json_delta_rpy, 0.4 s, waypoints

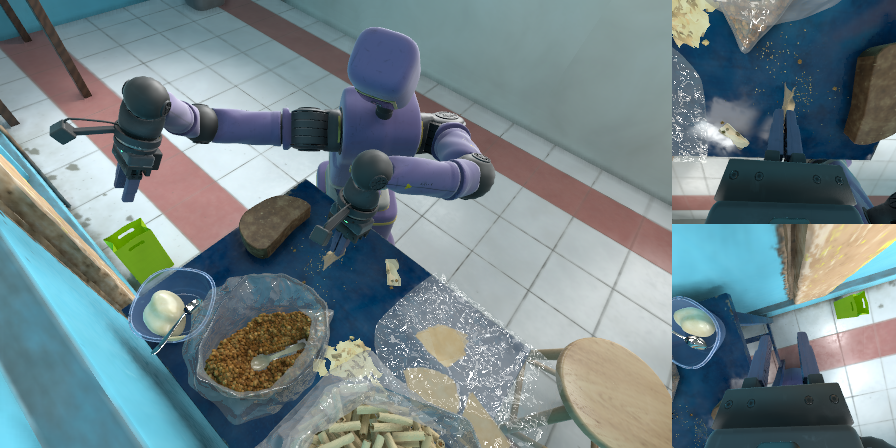R 329 -497 141, 31 -43 -85, -82 -58 0, 30. L 421 -111 90, 19 -22 -96, -74 -67 0, 1. Camera 753 -176 632, -58 10 -81, 5 100 8

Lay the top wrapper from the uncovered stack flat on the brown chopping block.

{"right": {"position": {"x": 0.0, "y": 0.0, "z": -0.2}}, "left": {"position": {"x": -38.5, "y": -61.5, "z": -9.1}, "rotation": {"roll": -1.8, "pitch": -1.7, "yaw": -16.1}, "grip": 0.00}}
